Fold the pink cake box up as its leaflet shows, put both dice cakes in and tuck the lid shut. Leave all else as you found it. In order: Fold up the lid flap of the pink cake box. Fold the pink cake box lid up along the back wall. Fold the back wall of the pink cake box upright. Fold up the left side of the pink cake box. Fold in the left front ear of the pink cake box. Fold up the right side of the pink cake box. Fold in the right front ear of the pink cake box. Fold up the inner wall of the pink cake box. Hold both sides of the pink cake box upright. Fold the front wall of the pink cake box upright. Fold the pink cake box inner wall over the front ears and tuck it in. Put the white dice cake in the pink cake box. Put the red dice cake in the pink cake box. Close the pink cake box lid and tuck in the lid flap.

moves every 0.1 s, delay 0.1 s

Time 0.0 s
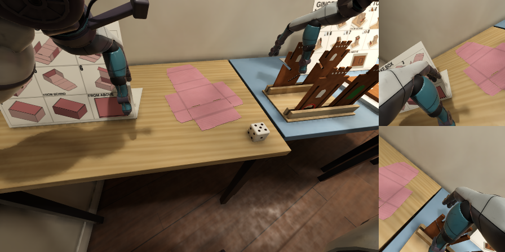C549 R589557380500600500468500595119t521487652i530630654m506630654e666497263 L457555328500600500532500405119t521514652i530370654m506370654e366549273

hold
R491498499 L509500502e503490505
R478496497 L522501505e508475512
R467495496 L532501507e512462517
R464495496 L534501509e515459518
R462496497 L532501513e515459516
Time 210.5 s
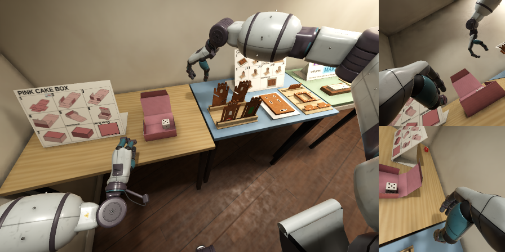C549 R512602427514598512413507549055t521520653i530595655m506595654e617538340 L438630332490550586506587450010t521457654i530427655m506427654e345577241

Re496473500
Re495472500
Re494472500
Re492474501
Re492473500
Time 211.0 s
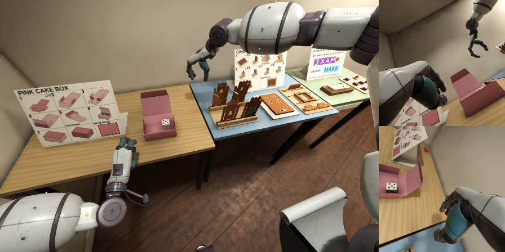C549 R512602427514598512413507549055t521520653i530595655m506595654e615525340 L438631332490550586506587450010t521457654i530427655m506427654e345577241

Re492477500
hold
hold
hold
hold
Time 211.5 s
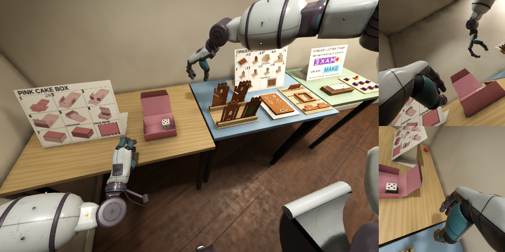C549 R512602427514598512413507549055t521520653i530595655m506595654e612516340 L438630332490550586506587450010t521457654i530427655m506427654e345577241

hold
hold
Le500506492
Le499513482
Le499518476
Le500518476
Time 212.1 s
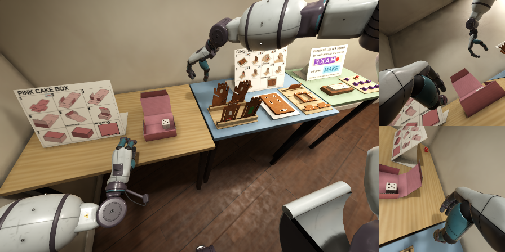C549 R512602427514598512413507549055t521520653i530595655m506595654e612516340 L438631332490550586506586450010t521457654i530427655m506427654e345579237

Le501517477
Le501517477
Le502517478
Le503517478
Le504516478
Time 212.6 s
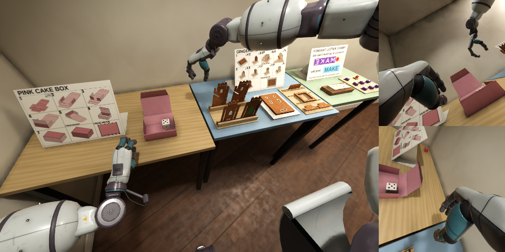C549 R512602427514598512413507549055t521520653i530595655m506595654e612516340 L438630331490551586506586450010t521457654i530427655m506427654e345588226

Le505516479
Le505516480
Le506516480
Le506516480
Le507516480
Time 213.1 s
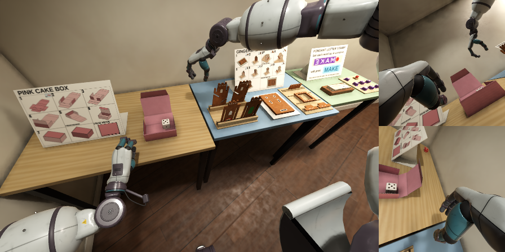C549 R512602427514598512413506549055t521520653i530595655m506595654e612516340 L438630332490550586506586450010t521457654i530427655m506427654e348596216

Le508516480
Le509516480
Le509516481
Le510516481
Le511516481
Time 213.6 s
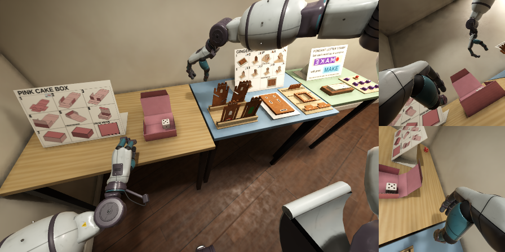C549 R512602427514598512413506549055t521520653i530595655m506595654e612516340 L438630332490550586506586450010t521457654i530427655m506427654e352604206

Le512516481
Le513517480
Le514517480
Le515517481
Le516517481
